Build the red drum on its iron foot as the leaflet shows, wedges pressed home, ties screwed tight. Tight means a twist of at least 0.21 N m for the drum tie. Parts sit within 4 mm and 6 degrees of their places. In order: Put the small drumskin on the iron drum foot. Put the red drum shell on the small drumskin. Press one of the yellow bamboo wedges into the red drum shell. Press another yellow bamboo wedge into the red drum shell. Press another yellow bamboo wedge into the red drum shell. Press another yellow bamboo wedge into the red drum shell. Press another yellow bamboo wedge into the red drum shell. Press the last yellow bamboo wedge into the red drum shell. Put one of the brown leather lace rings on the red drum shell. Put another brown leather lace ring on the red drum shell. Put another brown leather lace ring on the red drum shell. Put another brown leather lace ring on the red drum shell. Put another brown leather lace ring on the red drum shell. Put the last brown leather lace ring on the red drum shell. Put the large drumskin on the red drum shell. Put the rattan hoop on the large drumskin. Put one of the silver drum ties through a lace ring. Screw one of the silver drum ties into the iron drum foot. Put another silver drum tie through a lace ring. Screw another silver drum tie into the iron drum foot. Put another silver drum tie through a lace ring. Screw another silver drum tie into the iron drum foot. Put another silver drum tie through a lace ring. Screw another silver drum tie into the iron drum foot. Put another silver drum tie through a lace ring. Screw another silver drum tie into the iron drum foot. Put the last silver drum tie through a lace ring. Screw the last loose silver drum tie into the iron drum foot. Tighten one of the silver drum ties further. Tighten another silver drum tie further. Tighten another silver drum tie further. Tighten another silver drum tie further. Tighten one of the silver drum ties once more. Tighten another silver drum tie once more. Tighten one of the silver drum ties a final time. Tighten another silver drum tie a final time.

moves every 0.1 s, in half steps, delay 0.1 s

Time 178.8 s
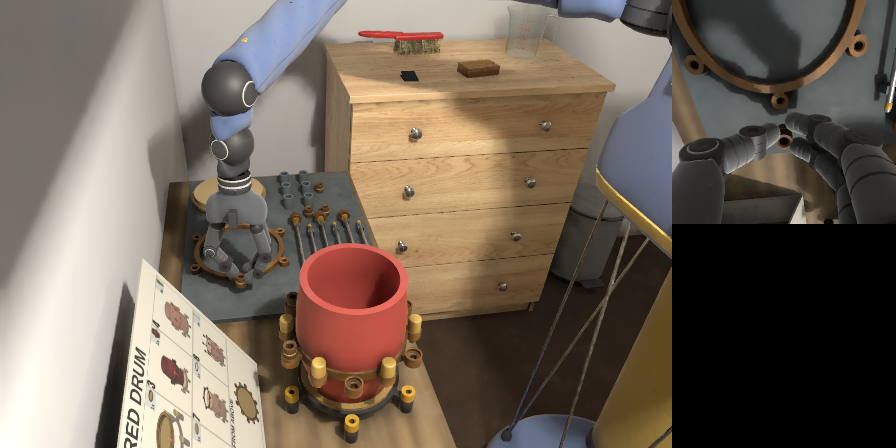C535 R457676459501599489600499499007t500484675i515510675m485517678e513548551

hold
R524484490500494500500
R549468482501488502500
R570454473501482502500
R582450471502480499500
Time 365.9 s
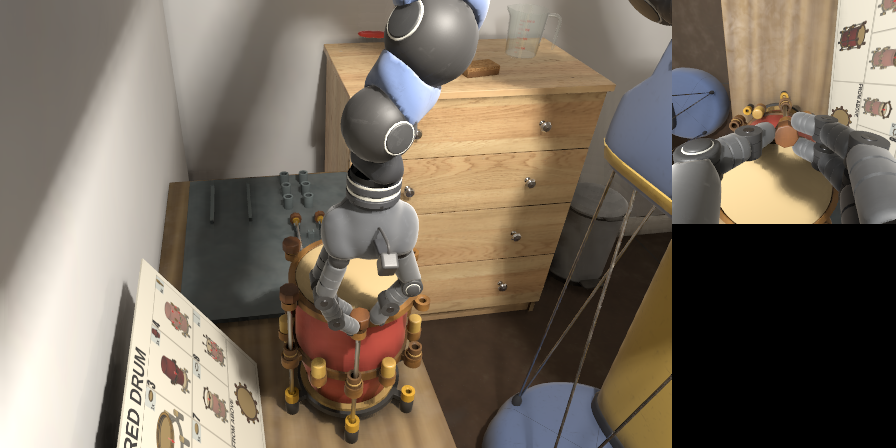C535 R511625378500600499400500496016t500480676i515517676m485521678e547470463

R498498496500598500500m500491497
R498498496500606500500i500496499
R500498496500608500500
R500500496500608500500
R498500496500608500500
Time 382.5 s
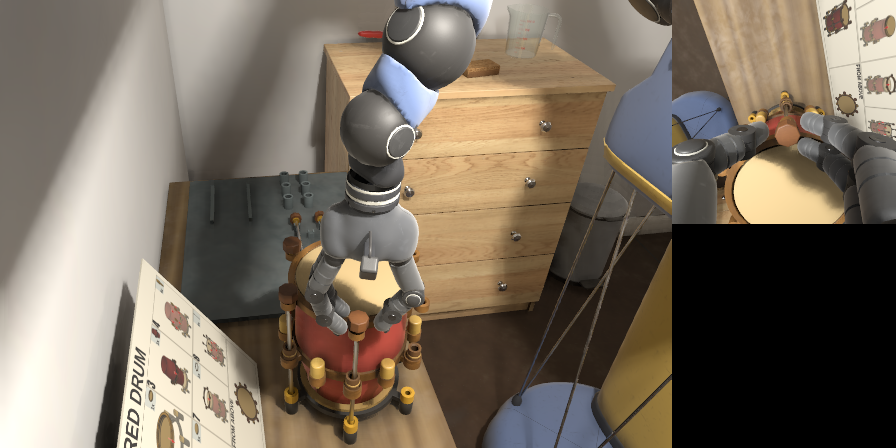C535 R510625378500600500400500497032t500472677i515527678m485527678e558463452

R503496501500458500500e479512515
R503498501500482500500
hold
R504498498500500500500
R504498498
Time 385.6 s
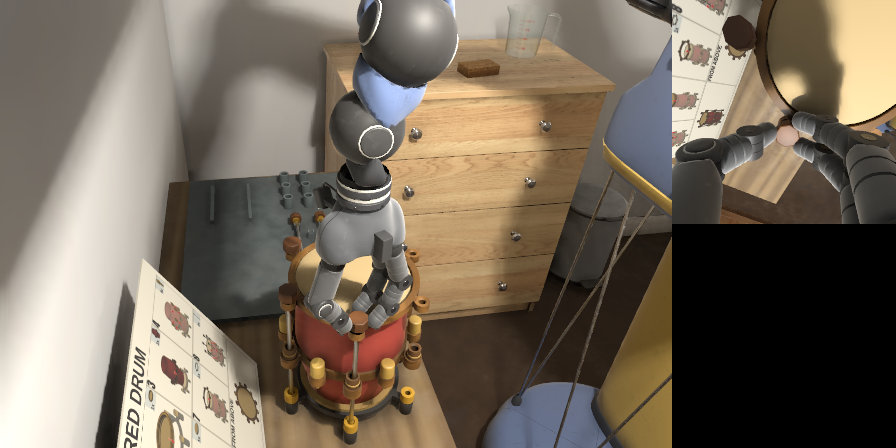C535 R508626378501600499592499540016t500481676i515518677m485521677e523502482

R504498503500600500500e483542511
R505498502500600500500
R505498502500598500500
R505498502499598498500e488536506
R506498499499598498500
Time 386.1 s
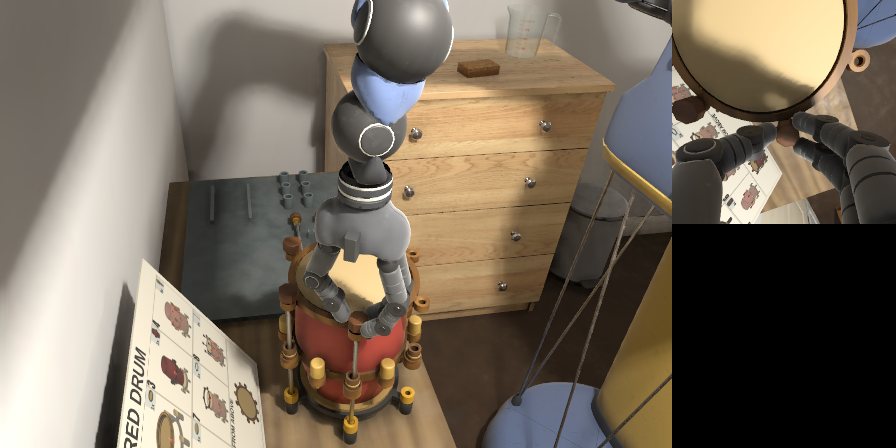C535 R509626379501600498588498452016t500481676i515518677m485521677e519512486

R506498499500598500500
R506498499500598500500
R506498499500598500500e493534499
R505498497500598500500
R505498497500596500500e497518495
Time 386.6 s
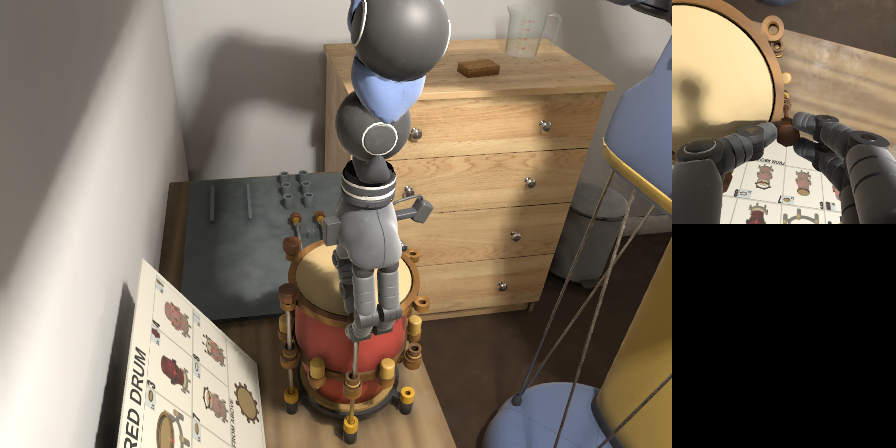C535 R509626380500600498515498401016t500481676i515518677m485522677e516521487

R505498497500590500500e504490494
R505498497500584500500e504490491
R504498498500574500500e505484493
R504498498500558500500e509470491
R504498498500532500500
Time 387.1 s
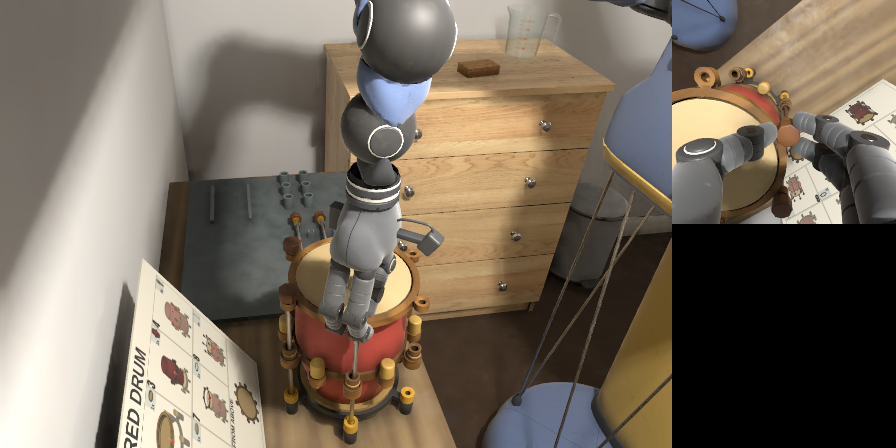C535 R510626379500600499442499419016t500482676i515518677m485522677e518516485

R502498499e503492496
Rt500507497i500495498m500493498
R502498499500500500500t500506498i500496499m500494499
Rt500505498i500497499m500495499
Rt500502500i500499500m500498500e503494496
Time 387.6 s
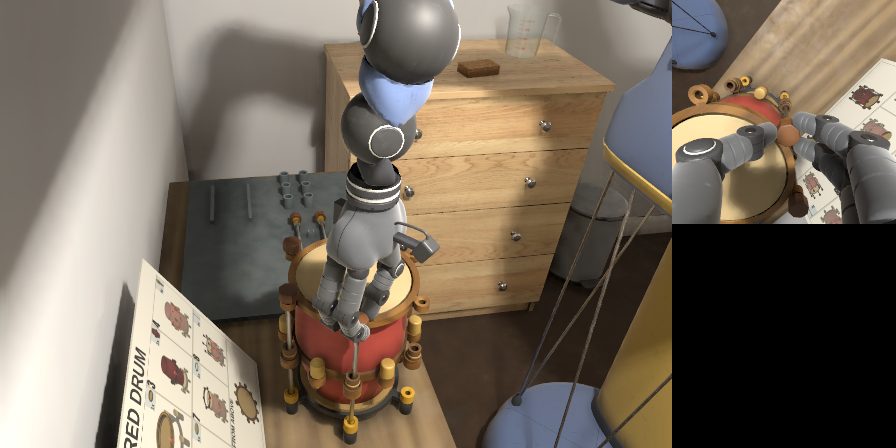C535 R510626379500600499434499425016t500481676i515519677m485522678e518515485

R502496499t500499500i500501500m500501500e504486495
Rt500498500i500502500m500502500e504488495
Rt500497500i500503500m500504500
Rt500496500i500504500m500504500
hold
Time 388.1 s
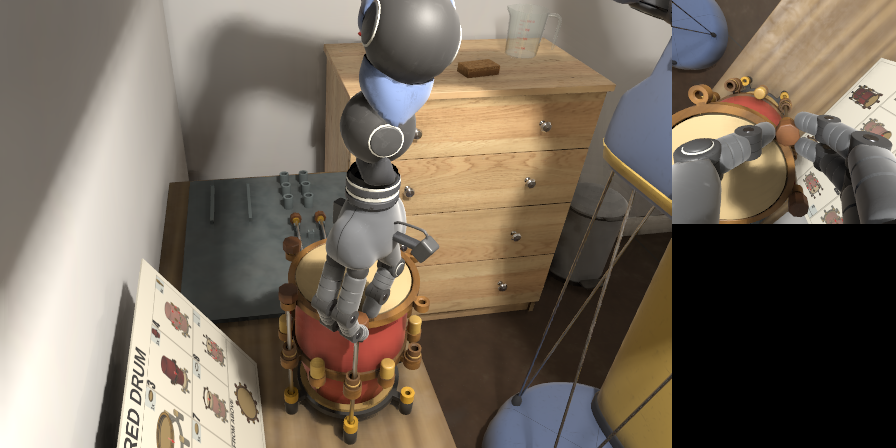C535 R510626379500600499434499425022t500478676i515521678m485525678e519512485

Rm500499500
Rt500498500i500502500m500499500
Rt500498500i500502500
R504494498t500498500
R504472498t500498500m500501500e512460494
R501450506e523424497
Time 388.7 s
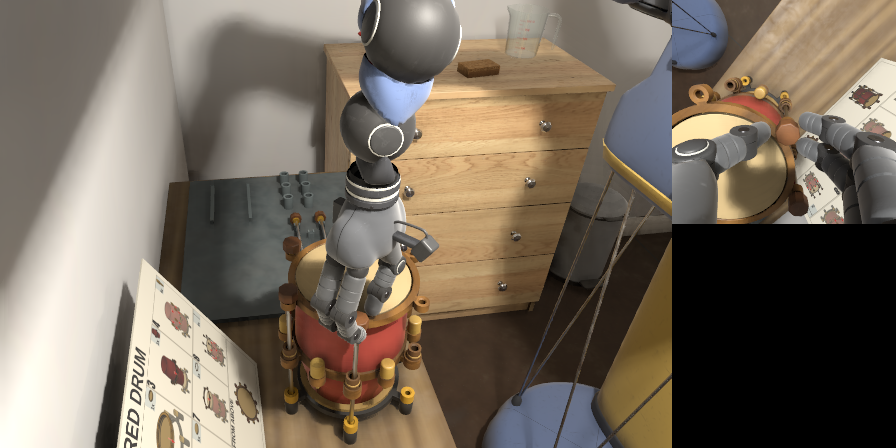C535 R510625379500600499434499424029t500474676i515525678m485525678e520508484

R496444536500508500500e515434530
R488456569500516500500e499468568
R480476593500520500500e488492591
R479490603499522498500e486502599
R478498606499522498500e488506600
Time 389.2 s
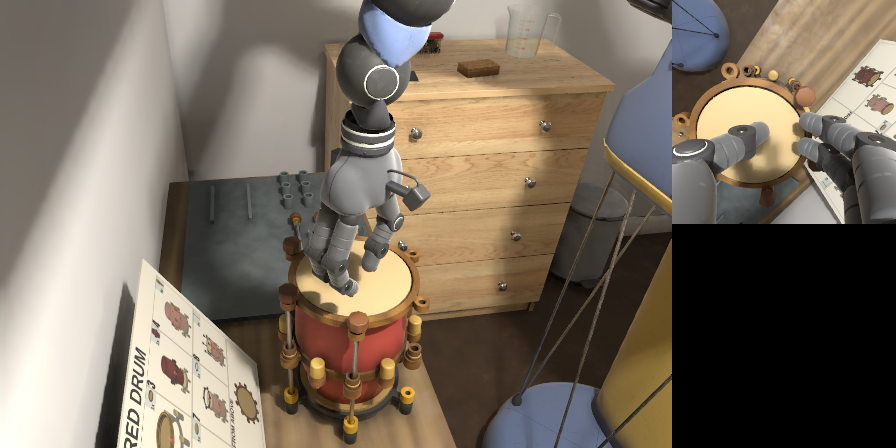C535 R507615395499600498426498433031t500473676i515526678m485526678e521498503

R480498602500522500500e494506598
R482498601502522499500e497508596
R480498602502522499500e508488590
R479506603500522500500e515476587
R481512604500522500500e513492588
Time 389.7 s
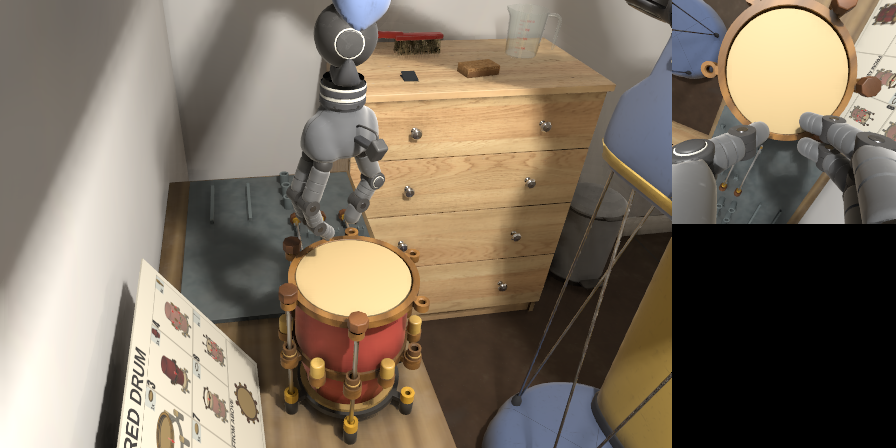C535 R501615423499600498414498449031t500473676i515526678m485526678e522496530

R482522601500522500500e507516588
R479532599502522499500e505528585
R479542596502522499500e505534580
R482548592501520502500e507538575
R484552587501518502500e507540571
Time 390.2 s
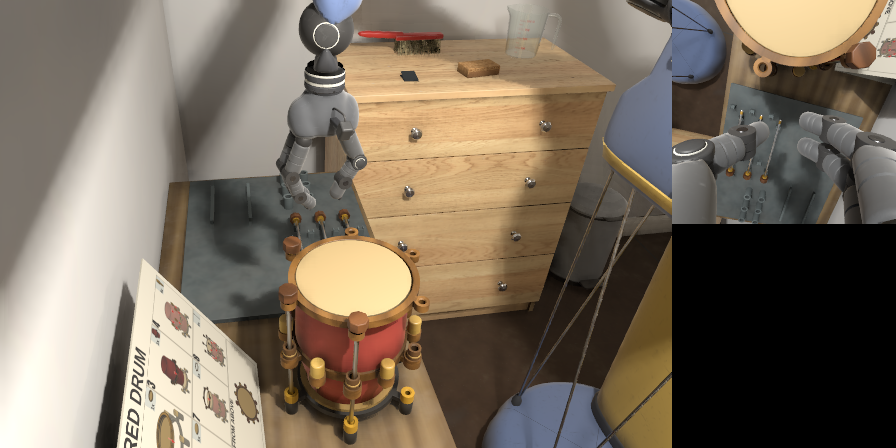C535 R495624451499600498405499468031t500473676i515526678m485526678e525502553

R485556584500518500500e505560576
R485558584500520500500
R484560587501520502500
R483560585501518502500
R485560584501518502500e517542559
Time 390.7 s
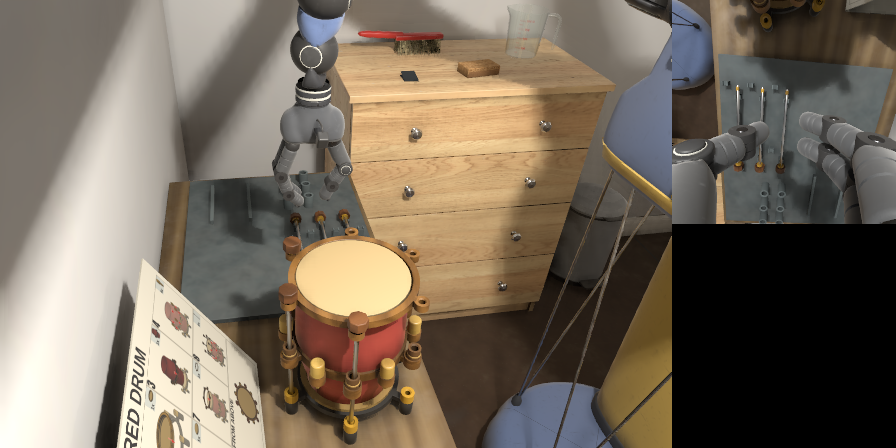C535 R490641475499600498401498485031t500473676i515526678m485526678e528516572

R483560585501518502500
R483560585501518502500
R483560585500518500500e521542554
R483558585500518500500e524544555
R483558585501520502500e527566562
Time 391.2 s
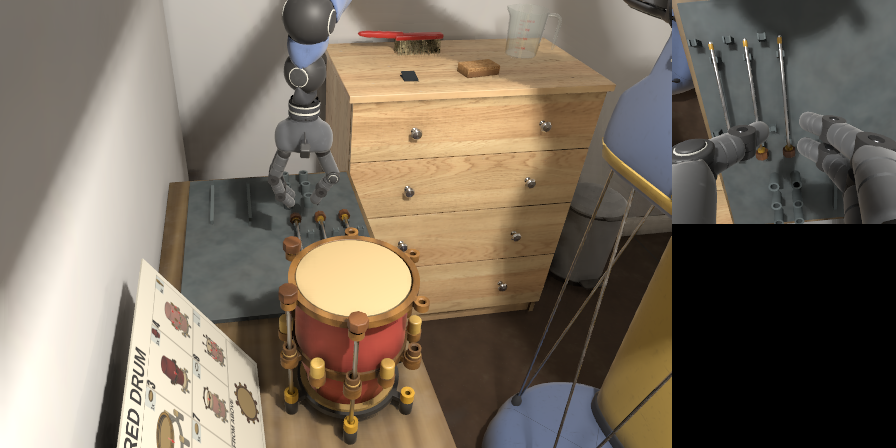C535 R485658498499600498400499502031t500473676i515526678m485526678e534526587

R485560584501520502500e529570561
R486560577501516502500e525556548
R488558565499514503500e521550536
R493550535e515558524
R500542513501504502500
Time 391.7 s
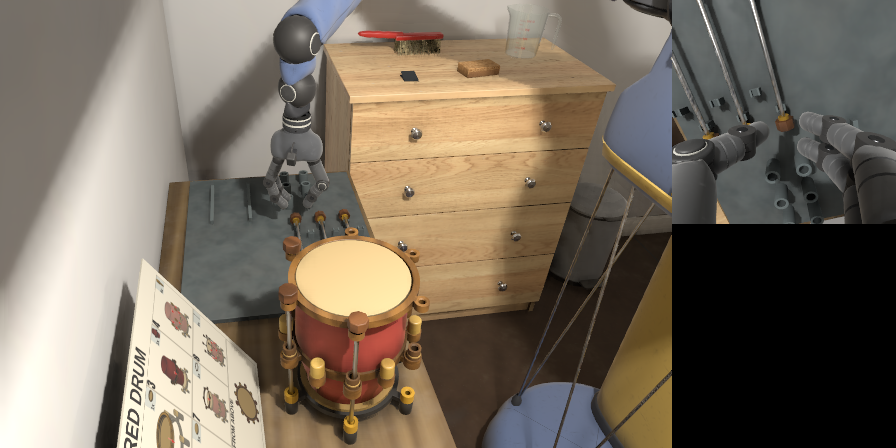C535 R481675519498600499402498518031t500473676i515526678m485526678e540542599

R503522501
hold
hold
hold
hold
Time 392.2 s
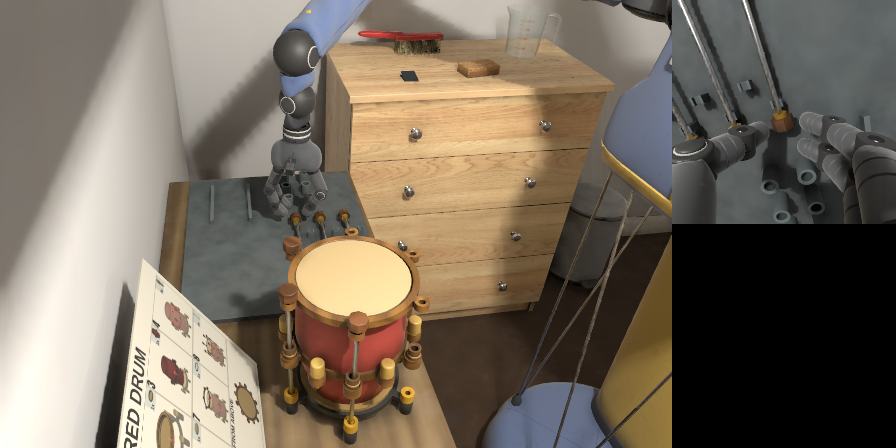C535 R481679520497600499402498519031t500473676i515526678m485526678e540544599

hold
R501496497
hold
hold
R503496496
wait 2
R504510500
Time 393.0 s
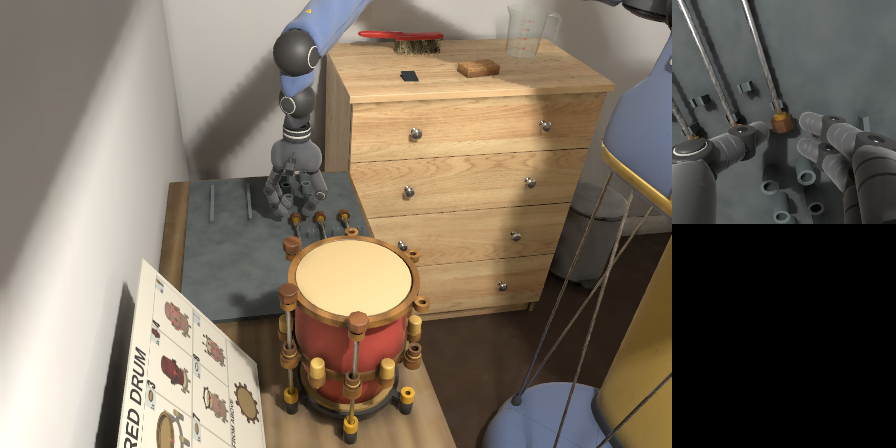C535 R481679519497600499402498519031t500473676i515526678m485526678e540544599

R504520500
R504524500
R504520498500498500500
R504512498
hold
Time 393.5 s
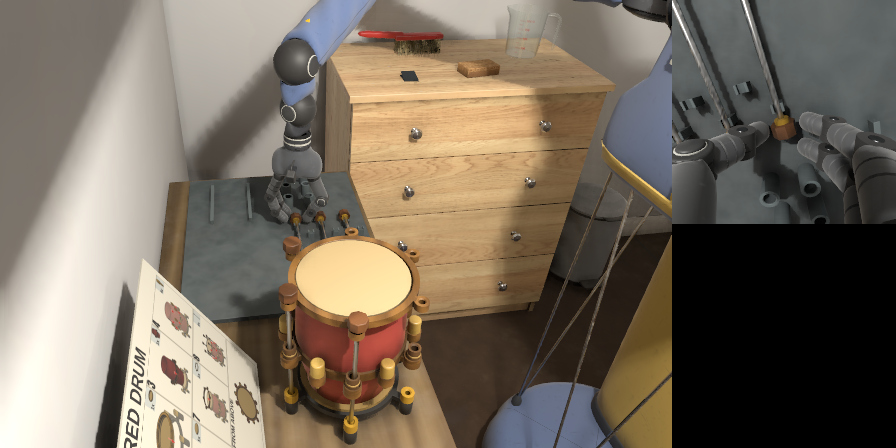C535 R481685519498600499402498518031t500473676i515526678m485526678e539548598

hold
hold
hold
Rt500504500i500496500m500496500
Rm500495500
Rt500504500i500495500m500495500
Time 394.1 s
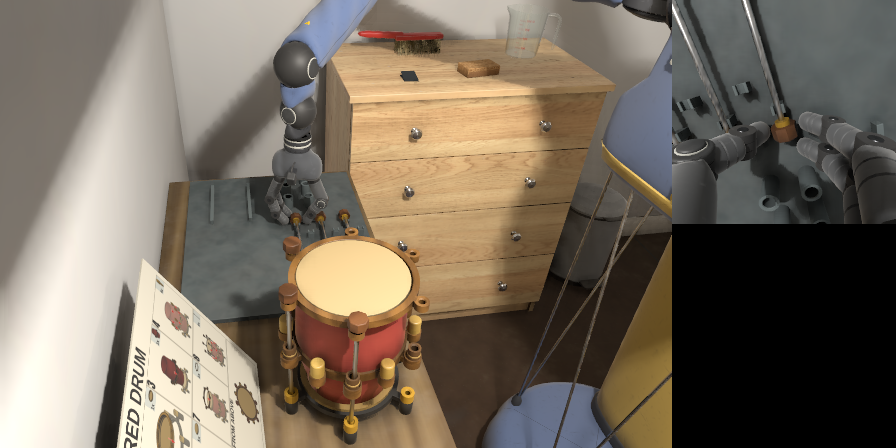C535 R481685519498600499402498518026t500475676i515523678m485524678e539548598

Rt500500501i500499500m500499500
Rt500502499i500499499m500499499
Rt500504498i500498499m500498499
hold
Rt500504499i500496499m500497499
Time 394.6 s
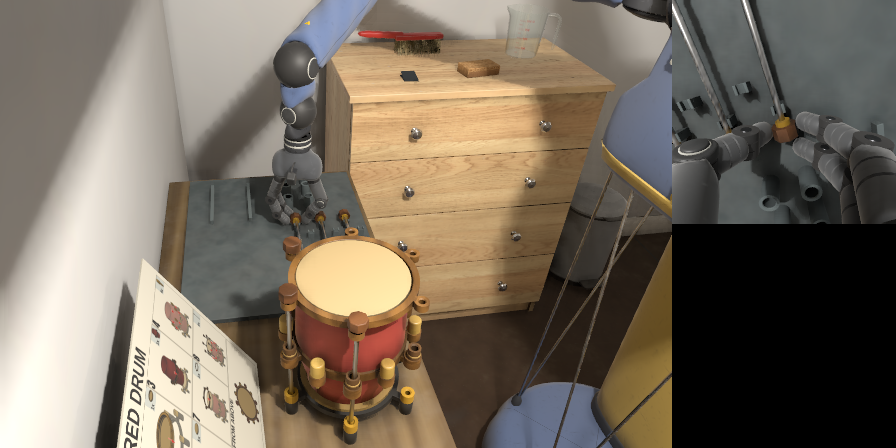C535 R481685519498600499402498518022t500477676i515522678m485520677e539548598

hold
hold
Rt500504499m500499500
Ri500496499
hold
hold
Ri500495499
Rt500505499m500499500
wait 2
Rt500506498i500494498m500499500
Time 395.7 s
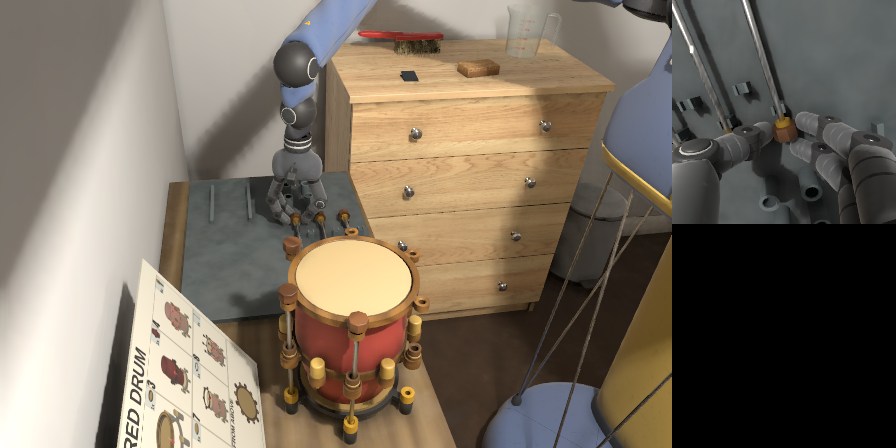C535 R481685519498600499402498518019t500478676i515521678m485517677e539548598

hold
R502496499m500499500
R502486499498500501500
R502474499
R503454496493500499500
R505438493490500498500i500493498e520478526
R503422489488500499500e523470527
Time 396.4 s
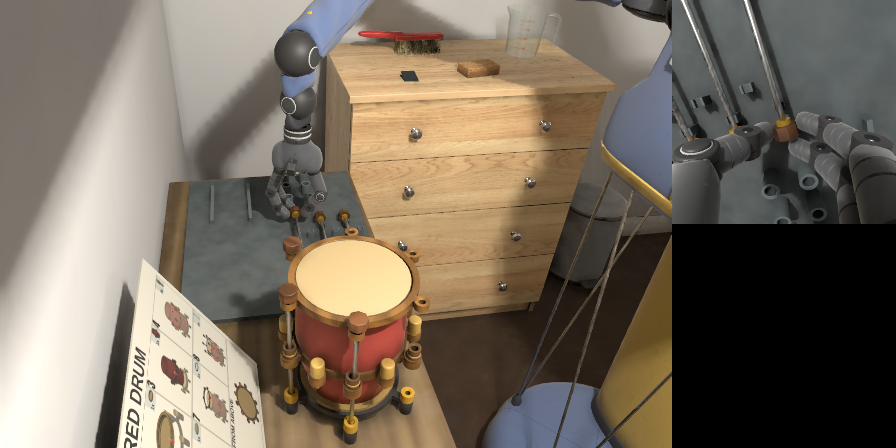C535 R481676519498600494402499518018t500478676i515521678m485516677e542544602

R505414479487500497500e518472522
R507416470487500496500e515478517
R505418461487500496500e510478511
R510428454487500496500e507484505
R509426448487500497500
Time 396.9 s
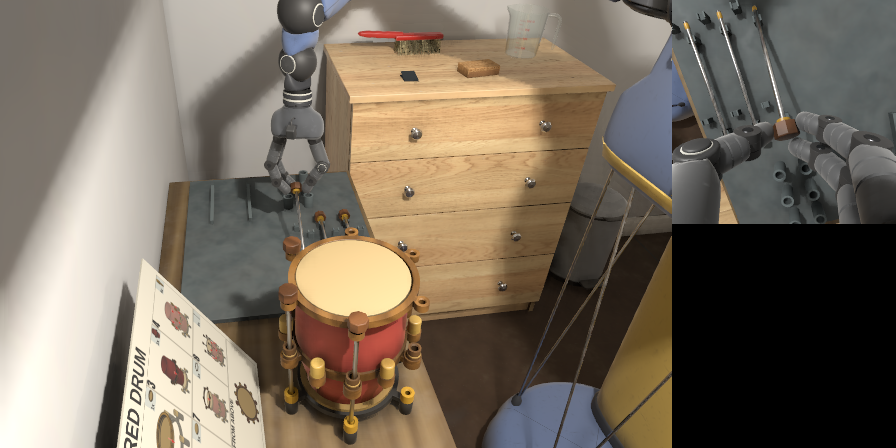C535 R482655510500598482402503518018t500478676i515522678m485516677e546537606

R511438447487500497500
R509444448489500497500
R510462459492500497500
R507474470493500499500
R503486485
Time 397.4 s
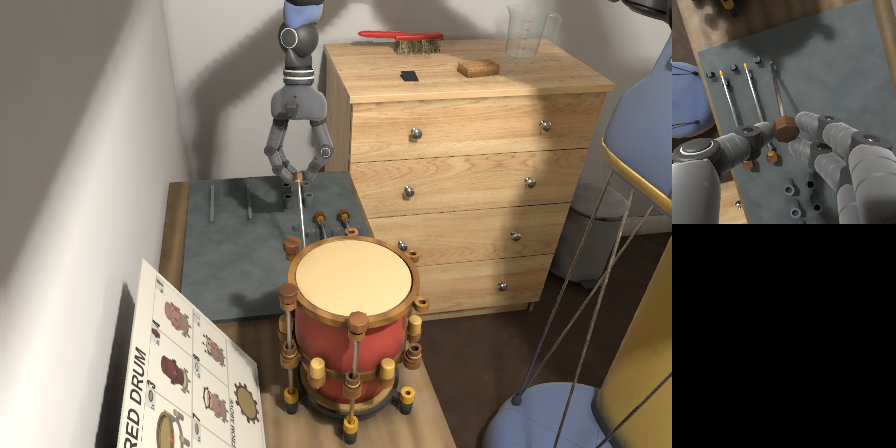C535 R484643498501597474402506518018t500478676i515521678m485516677e546534606

hold
hold
hold
R503496496t500509497i500490496m500496498
Rt500513495i500486495m500492497
R504484498t500513495
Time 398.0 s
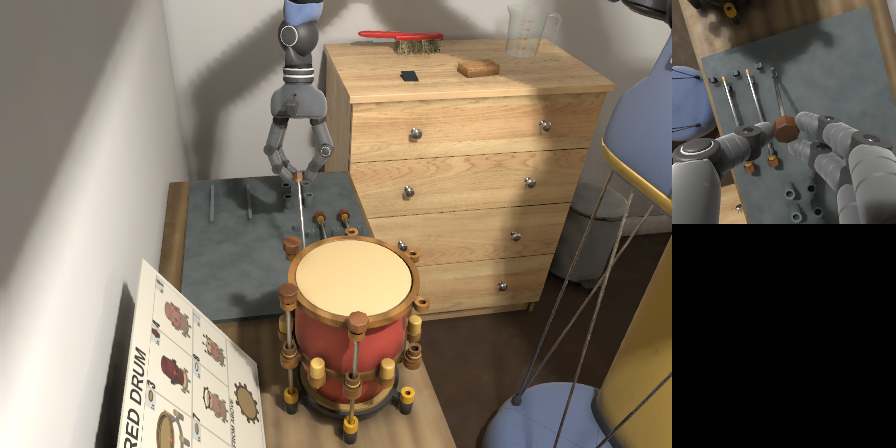C535 R484642498501596473402506518016t500479676i515521678m485515676e546534605

R502462499e503484501
R505440493502494499500i500486495e499468494
R508426480504486500500m500495498
R512430467508478503500
R517438455511468503500
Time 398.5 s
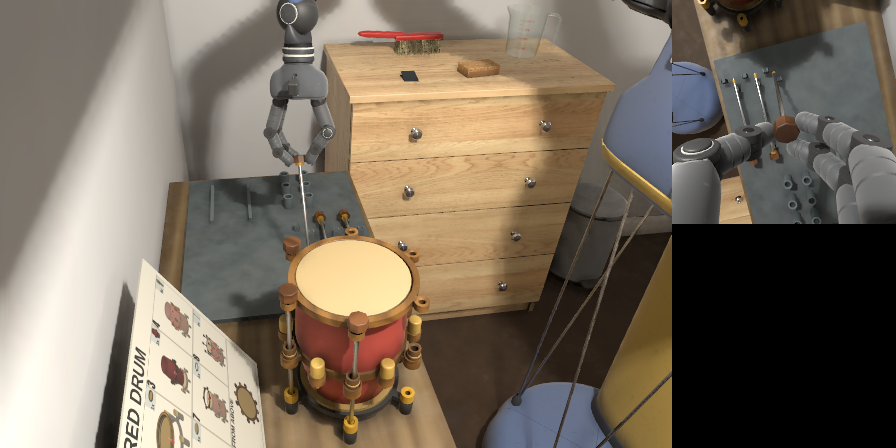C535 R485628494503597476400505509016t500479676i515521678m485514676e544526602

R521446449513462504500e465450440
R522448446513460504500e468432433
R520448447513462507500e475418430
R521448449513462507500e483410428
R524446450511462508500e489416429
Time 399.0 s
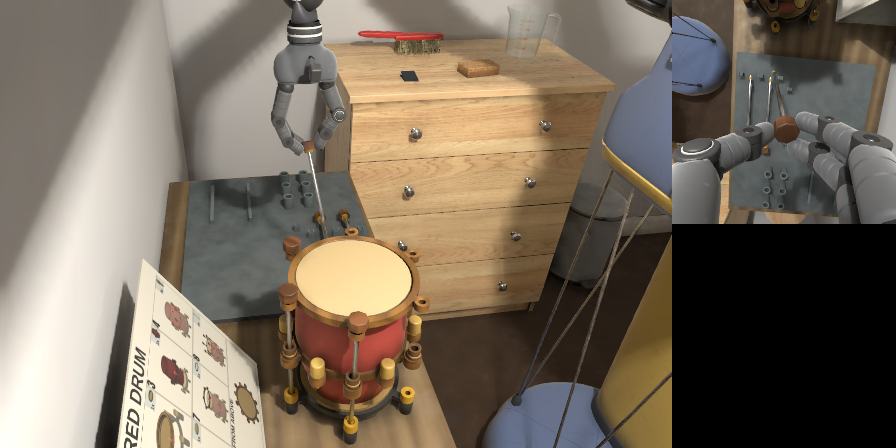C535 R490615481504599488404500474016t500479676i515521678m485514676e537507584

R523446448511460508500e491428435
R523448448509460509500e492444441
R521448449509462509500e500432439
R522448451508462512500e509422439
R523446448508462512500e510432445
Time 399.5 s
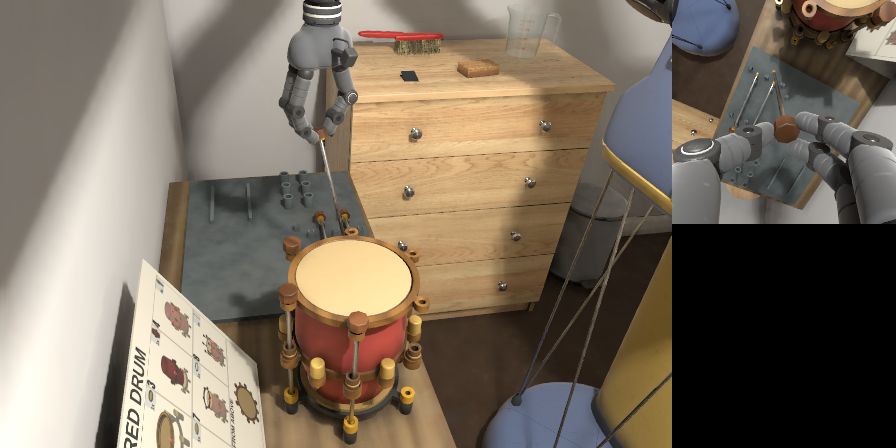C535 R495602468497600497420496440016t500479676i515521678m485514676e537486567

R525448447506462512500e508452453
R523448448505462511500e509458460
R522448451504462512500e511460465
R522448451503462514500
R524448450503462514500
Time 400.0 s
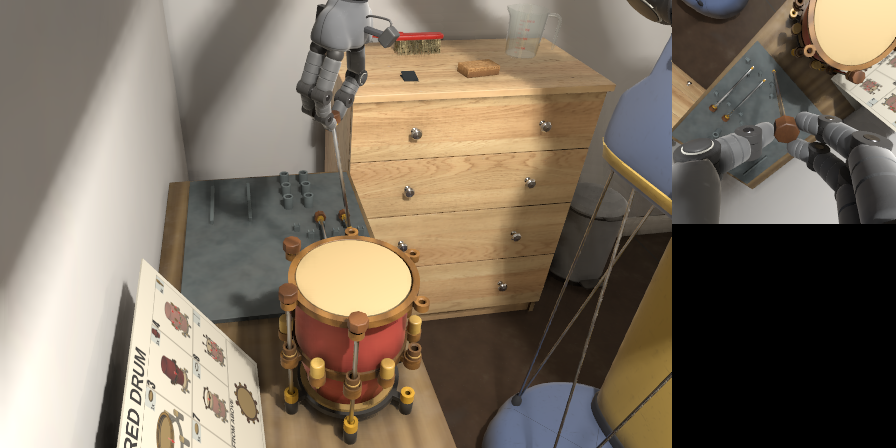C535 R500588454485599499447491416016t500479676i515521678m485514676e541473556

R525448449502462513500
R523446448500462513500
R523448448498462514500e519470488
R523448448497462513500e520472494
R522448451497462513500e516478501
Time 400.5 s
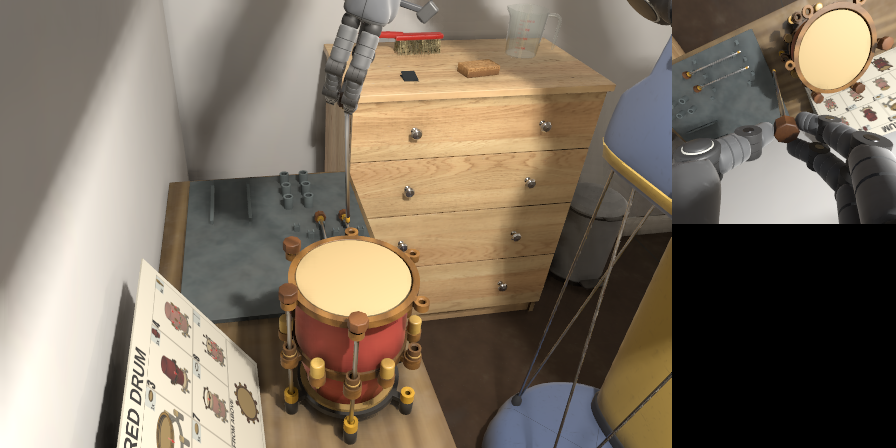C535 R506575440474596492481487403016t500479676i515521678m485514676e545463551

R519462459497468511500e509490504
R515488472497480508500
R508502485497488504500
R503502492
hold
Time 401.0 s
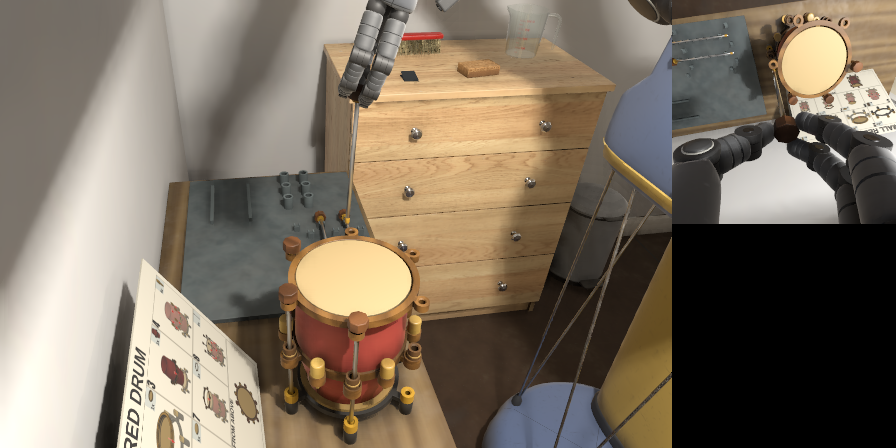C535 R508571434471594485500484401016t500479676i515521678m485514676e546462551

hold
hold
hold
hold
R504498500
hold
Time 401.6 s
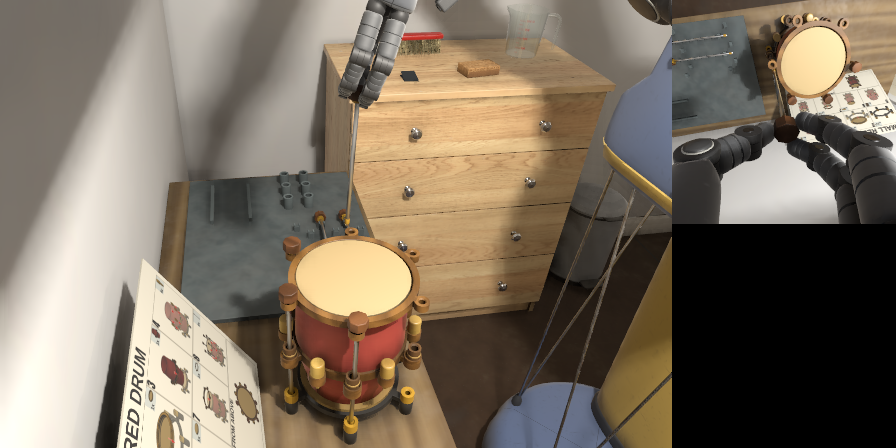C535 R508571434471594485500484401016t500479676i515521678m485514676e546462551

R504498498t500512496i500485495
hold
hold
R504500495502500499500
R504502495503500496500
